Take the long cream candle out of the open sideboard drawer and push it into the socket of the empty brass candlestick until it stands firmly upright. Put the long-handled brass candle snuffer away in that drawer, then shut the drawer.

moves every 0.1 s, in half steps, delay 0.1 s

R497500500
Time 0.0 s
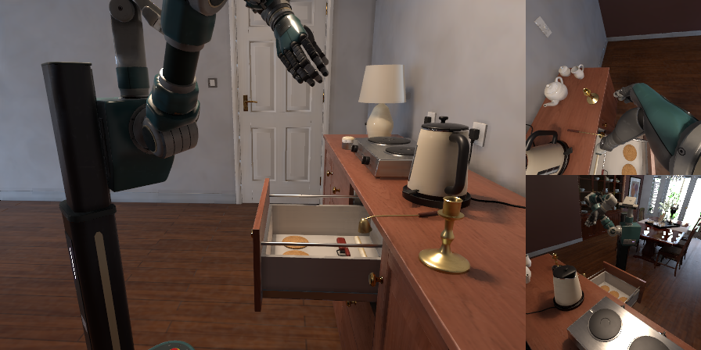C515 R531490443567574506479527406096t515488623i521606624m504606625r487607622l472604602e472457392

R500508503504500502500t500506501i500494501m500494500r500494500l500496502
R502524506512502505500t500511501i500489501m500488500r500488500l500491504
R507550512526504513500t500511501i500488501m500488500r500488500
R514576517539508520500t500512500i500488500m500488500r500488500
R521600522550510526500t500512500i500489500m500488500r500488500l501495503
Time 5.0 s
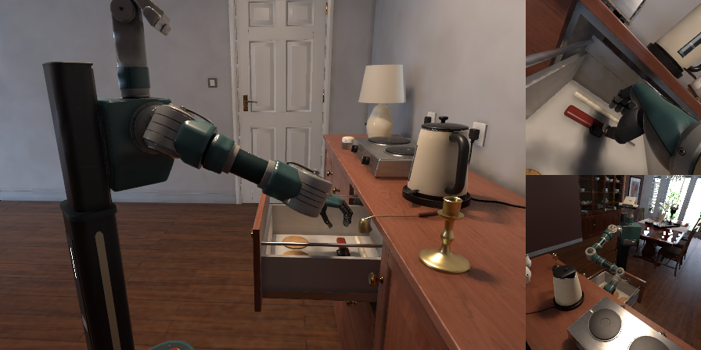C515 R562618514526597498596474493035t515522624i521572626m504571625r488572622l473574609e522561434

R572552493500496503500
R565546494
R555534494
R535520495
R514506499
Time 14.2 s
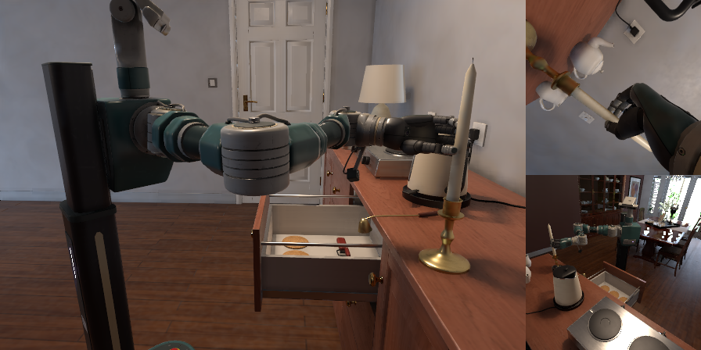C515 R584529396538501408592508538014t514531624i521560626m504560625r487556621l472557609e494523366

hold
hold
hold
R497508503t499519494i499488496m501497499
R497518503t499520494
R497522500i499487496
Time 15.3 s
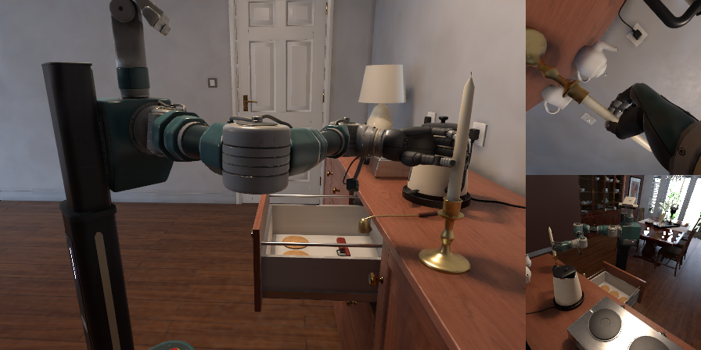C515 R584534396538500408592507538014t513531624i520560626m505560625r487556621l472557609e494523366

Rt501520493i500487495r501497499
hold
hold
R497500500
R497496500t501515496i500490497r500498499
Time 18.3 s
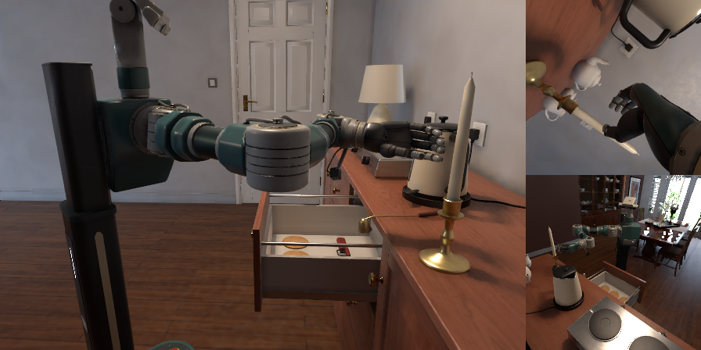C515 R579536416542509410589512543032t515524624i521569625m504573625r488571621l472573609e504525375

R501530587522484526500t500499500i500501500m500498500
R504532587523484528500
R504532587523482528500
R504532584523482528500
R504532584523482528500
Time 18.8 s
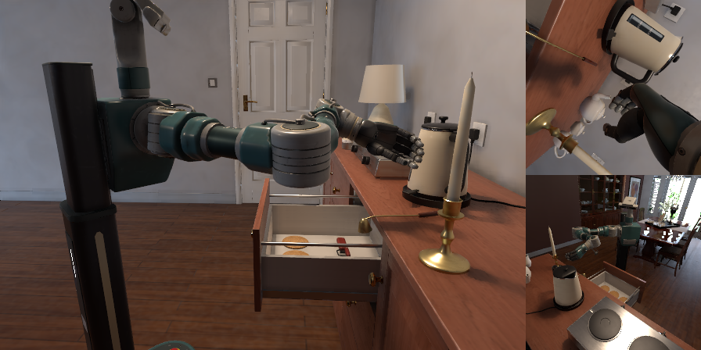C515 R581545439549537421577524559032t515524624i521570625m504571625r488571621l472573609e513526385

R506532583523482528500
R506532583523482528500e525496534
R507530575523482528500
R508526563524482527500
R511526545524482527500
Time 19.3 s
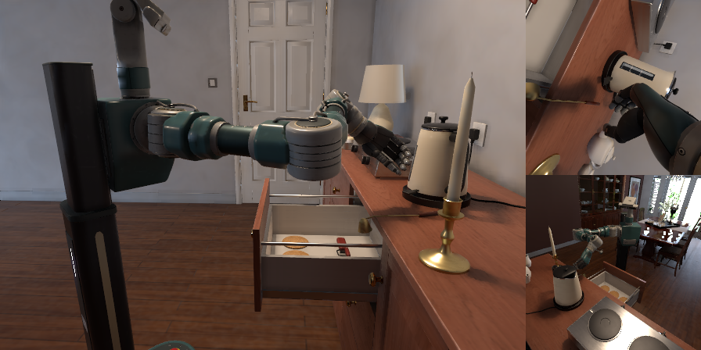C515 R583555459547563439560528575032t515524624i521570625m504571625r488571621l472573609e519526394

R514524530524480527500
R518520509526480525500
R521516494525480524500
R522512477525480524500
R523512465526478523500
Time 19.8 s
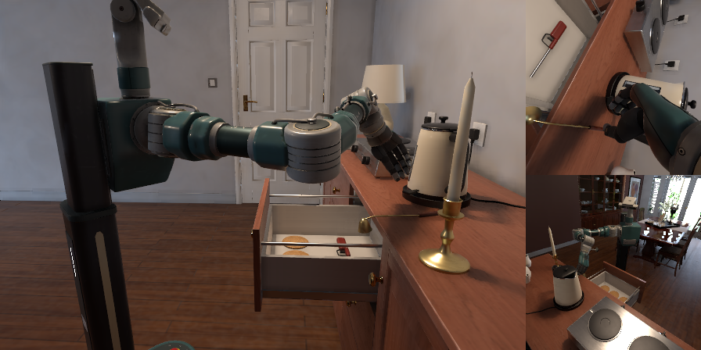C515 R588561462539584462539522589032t515524624i521570625m504571625r488571621l472573609e517526391

R524510457526478523500
R525510454526480523500
R526510456526480523500
R529512456526480523500
R528516459525480521500
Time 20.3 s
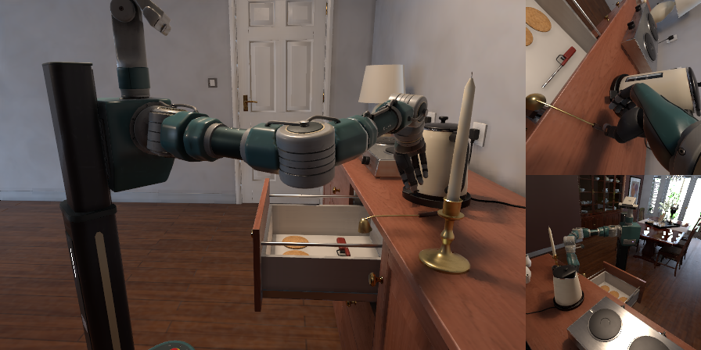C515 R595564452525596489519506598032t515524624i521570625m504571625r488571621l472573609e515527387

R529522463522482518500
R524528475514488511500
R520530489507494505500
R509520498
hold
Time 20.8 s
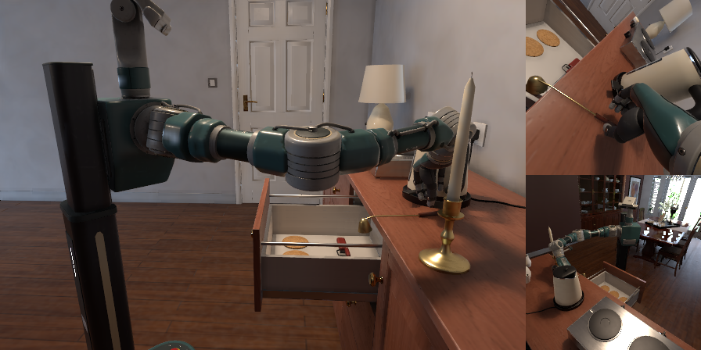C515 R601571448516599503509496599032t515524624i521570625m504571625r488571621l472573609e518530392

hold
hold
R504510502
R510522502
R511528504
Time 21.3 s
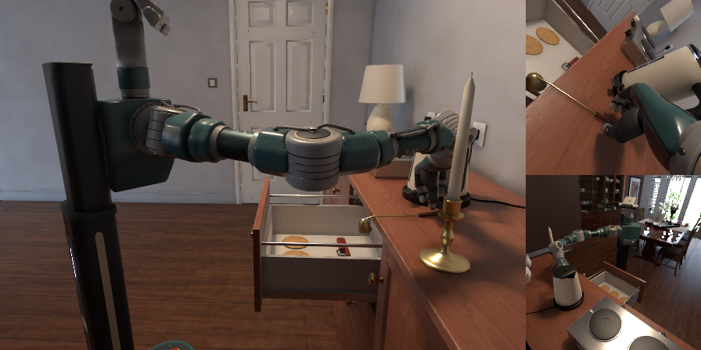C515 R602572447516599502509496599032t515524624i521570625m504571625r488571621l472573609e518530393

R507526502
R501524502
R497520500
R496518501
R496516501
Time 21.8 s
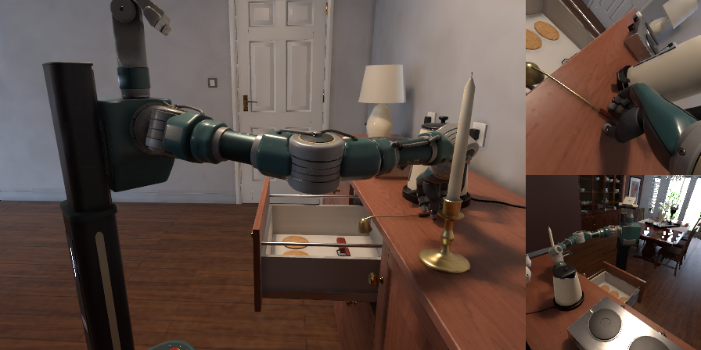C515 R603579448516599502509496599032t515524624i521570625m504571625r488571621l472573609e520532395

hold
hold
Rt501500501
hold
Rt501501501i501498501m500497500r500498500l500497500
R497504500t500504500i500496500m500495500r500495500l500495500
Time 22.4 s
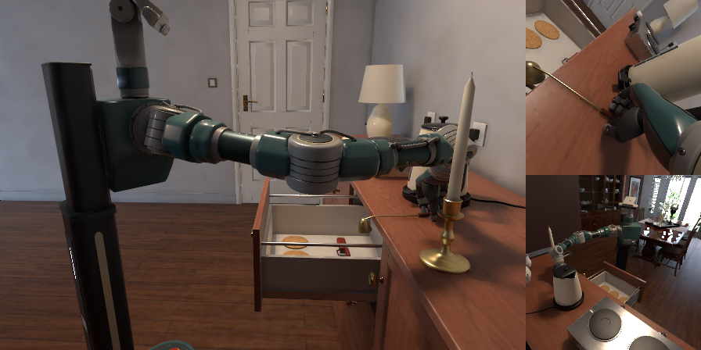C515 R603579448517599502510496599032t515524624i521570625m504571625r488571621l472573609e520533396

R497500500t500505500i500495500m500495500l500495500
R497500500t500506500i500493500m500495500r500495500l500495500
Rt500506500m500495500r500495500l500494500
Rt500506500i500494500m500495500l500494500
Rt500505500i500493500m500495500r500495500l500494500
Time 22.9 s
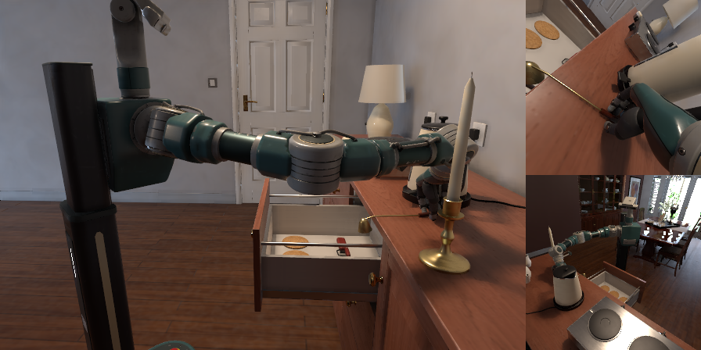C515 R603579448516599502509496599018t515530625i521563626m504562625r488563621l472563609e520533396

Rt500505500i500493500m500495500r500495500l501494500
Rt500505500i500492499m500495500r500495500l501494500
Rt500506500i500491499m500495500r500495500l500494500
Rt501504498i500496498m500499499r500493500l500495500
Rt501511496i500494497m500498498
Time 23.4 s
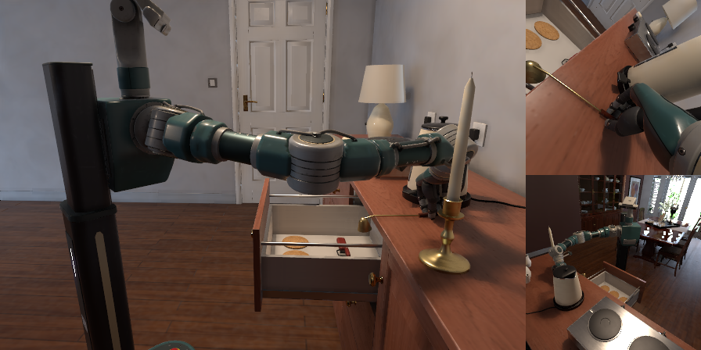C515 R603579448516599503509496599009t515533626i521557627m504557626r488555622l472554610e520533395

Rt502518493i499491496m501497498r500496499
Rt501520493i499490496
R497498500t501518494i499489496m500497499
R494486499t500517494
R488472502500502500500i500488496
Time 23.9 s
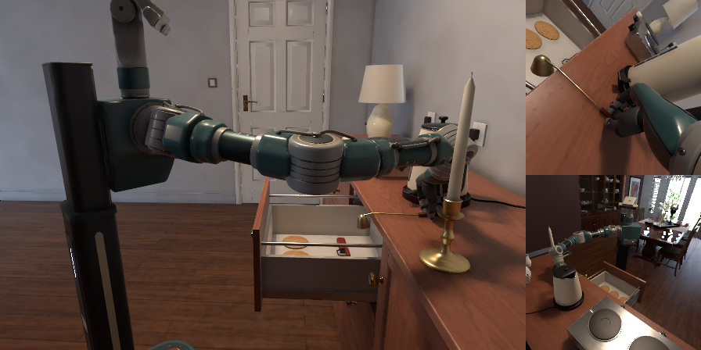C515 R603579448516599502509496599007t516535624i521558626m504556625r488553621l473553609e520533395

R471458506503508500500r500499500
R455456508504516502500t500514495i499489496
R444466510505524503500t499512496i499491497m501498499
R436478513507530505500
R430486516508532504500t499513496
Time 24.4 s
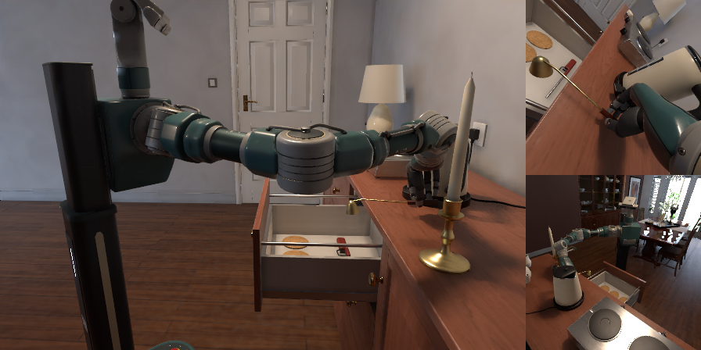C515 R594571449515599503522494597007t516535624i521557626m504556625r487554622l473553609e514529386

R429488517508532504500t500515495i499490496r500498499
R431490520509534505500t500517494i499489496m500497498
R433492526509534505500
R437498536509534505500i500489496
R440504549509532505500
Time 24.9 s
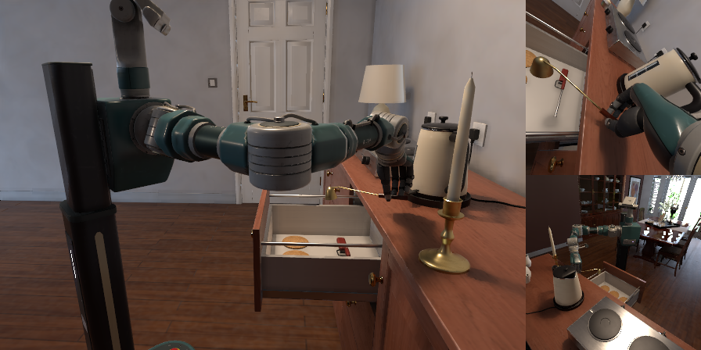C515 R576569456512599506553489584007t516535624i521557626m504556624r487553621l473553609e502523372

R443512562509532505500
R444518574508534506500
R446522583507534505500
R447524584508534504500
R449530580508534504500
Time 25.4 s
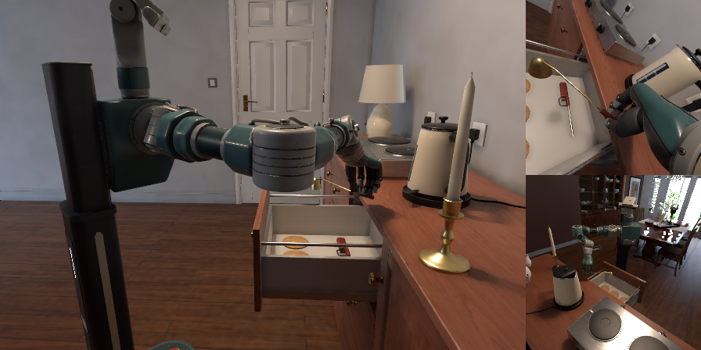C515 R562574474510599509575487565007t516535624i522557626m504556624r487553622l473553609e507526377

R453538572508534504500e544524547
R457548561508534504500
R464554550508534504500
R468568537509534505500
R473576527508534504500t498512496i499491497m500498500r501498499
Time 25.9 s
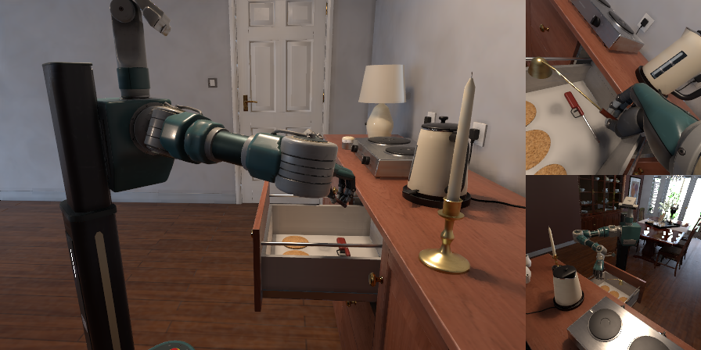C515 R552587489509599513591486538007t516535624i522557626m504556624r487553622l473553609e516534390

R478586518508534504500
R482594512507532505500
R485600507507530505500
R488602504505526503500
R490602503505518503500e501544530
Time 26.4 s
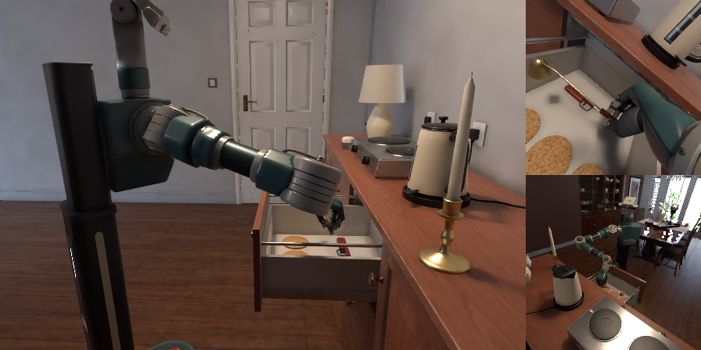C515 R548612492509598516599489511008t515534624i521557626m504557625r488554621l473553609e519547400

R493596504503510503500t499513496m500498499
R496584501501506504500
R497574500t499515495i499490497
R499556498501500502500t499517494i499490496m500497498
R497540500t499518494i499489496
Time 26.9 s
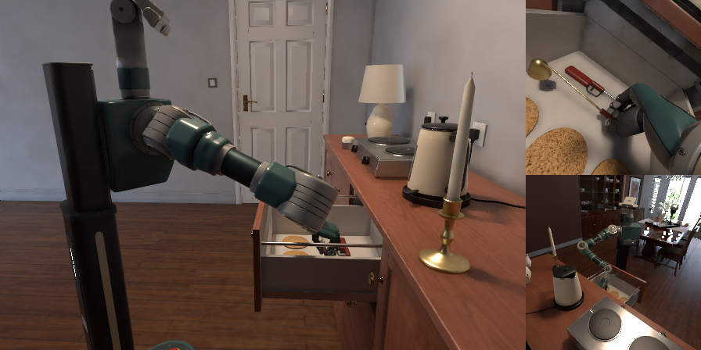C515 R547633492507598516600492505007t515534624i521557626m504556625r488554621l473553609e518556405

R498528501
R498526501t499512496i500492497m500499500r500499499
R497522500
R497520500
Rm500498499
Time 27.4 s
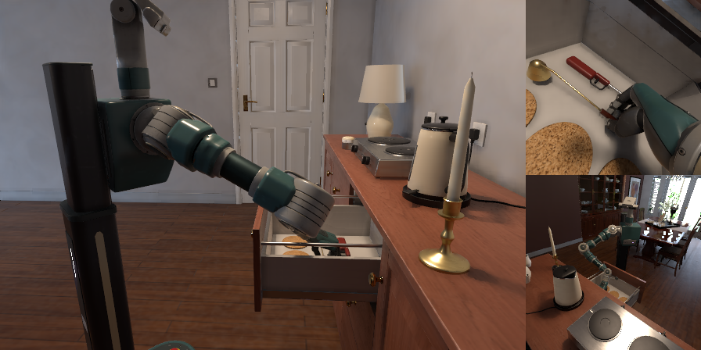C515 R547640492507598517600492506008t515534624i521557626m504557625r488554621l473553609e517560407

R498504501
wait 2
Rt499510497i499494498r500499500
Rt500503499i500498499m500499500r500499500
Rt500499500i500501500m500501500r500501500l500501500
Rt500499500i500501500m500502500r500501500l500502500
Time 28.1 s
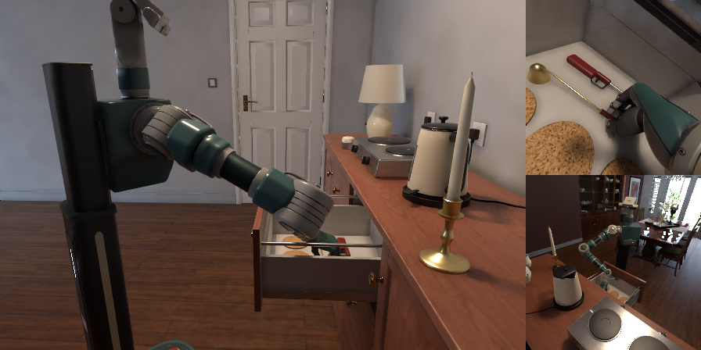C515 R547641492507598517600492506009t515533624i521558626m504557625r487555621l473553609e517560407

Rt500498500i500502500m500503500r500502500l500503500
Rt500498500i500502500m500503500r500503500l500503500
Rt500494500i500507500m500506500r500508500l500506500
Rt500491500i500509500m500507501r500509500l499512500
Rt500491500i500507500r500509500l499512500
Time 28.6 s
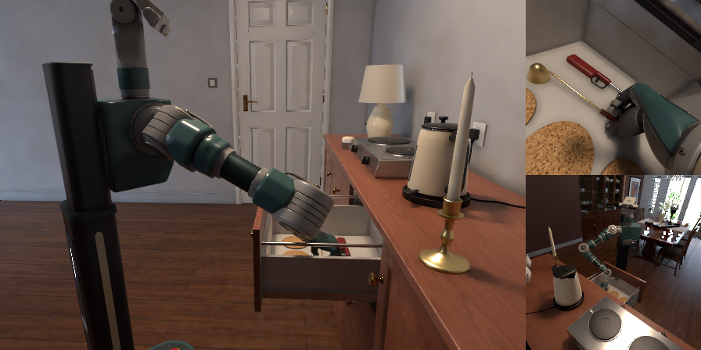C515 R547641492507598517600492506020t515529624i521564626m504563625r487562621l472560610e517560407

Rt500492500m500504500l500509500
hold
Rl501502500
R497496500t501495500i500502499m500502500r500502500l500503500
R497482500e506484498
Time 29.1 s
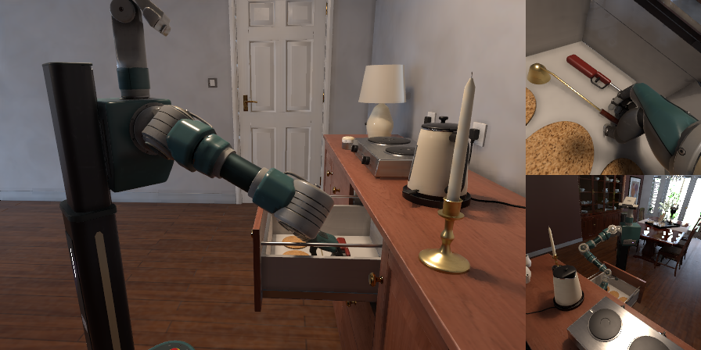C515 R547641492507598517600492506031t515522624i521568626m504568625r487568621l472570610e517560407

R498460501t500498500e508476494
R498434504499498498500t500503500m500501500
R495416509499494498500t500505500
R492402522497486497500
R490396532496478495500
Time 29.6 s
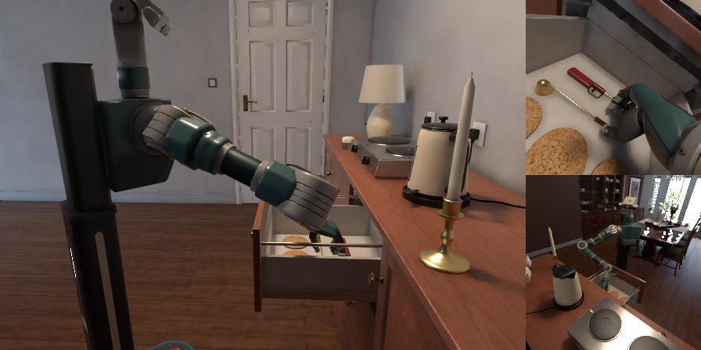C515 R547626494507598517599491509032t515523624i521570625m504569625r487569621l472572609e519554405

R488394539496472493500
R487394541495472491500e514462504
R487396541495472491500e515460509
R486394543495472494500
R480396542495472494500
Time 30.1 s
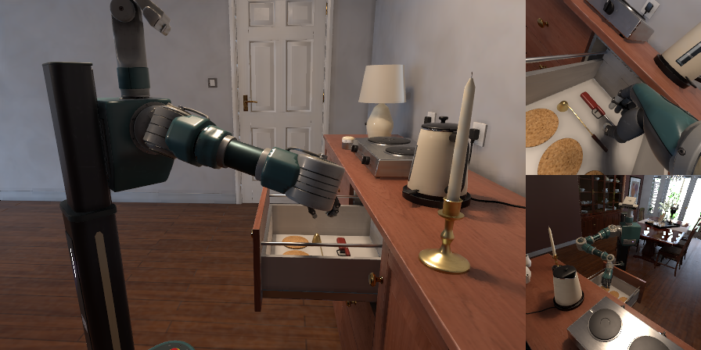C515 R544597504510598515593485535030t516524624i521570625m504569625r487569621l472572609e522543406

R473400546496472493500
R458414553496474493500
R439430558498476494500e519482549
R420456560497482497500
R409476559497486497500
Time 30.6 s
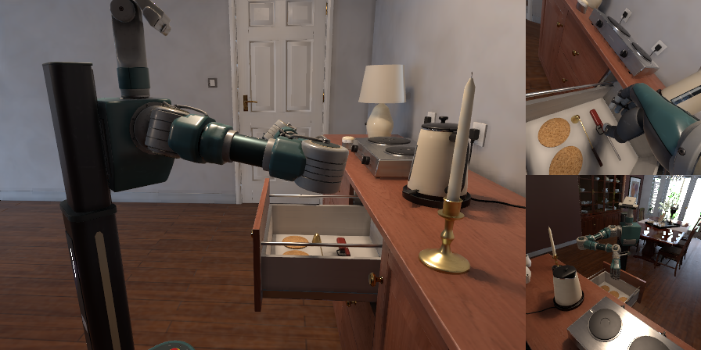C515 R533578516513598514583482553030t516524624i521570625m504569625r487569621l472572609e526539413

R402492560497490497500
R400498558499492496500e509514596
R399502557499492498500e503514598
R401500555499492498500e497514601
R398502555499492498500e489516607
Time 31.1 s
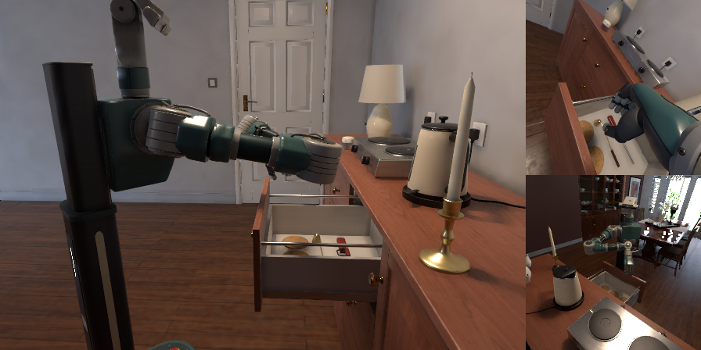C515 R506576532514598514577481561030t516524624i521570625m504569625r487569621l472572609e528543442

R398502555500492497500e482516608
R399506554499492498500e472516608
R402512551499492498500e465514603
R419538543499494498500
R440564531499494498500
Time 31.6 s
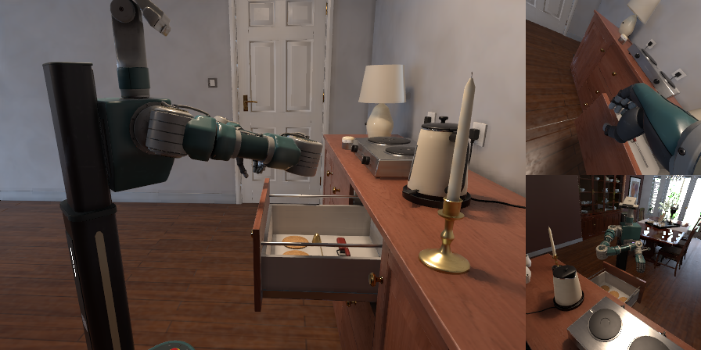C515 R484578544514598514572480566030t516524624i521570625m504569625r487569621l472572609e523546465

R469588515
R488598504e487546490
R499602498e491544479
R502602499e489542480
R502600499e488542482
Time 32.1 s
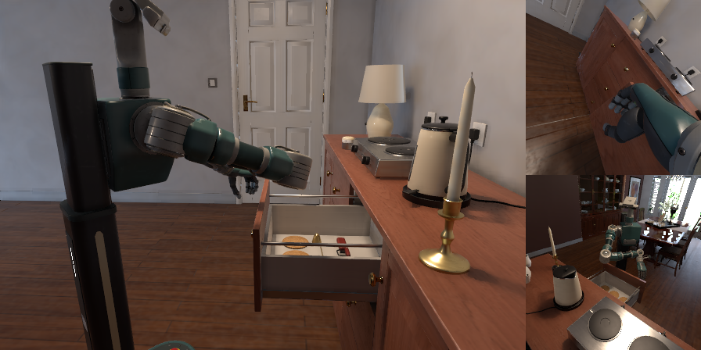C515 R478604547514598513571480567030t516524624i521570625m504569625r487569621l472572609e516559468

R500594500e487540485
R499574498e487532487
R499550498e491520492
R500524500
hold
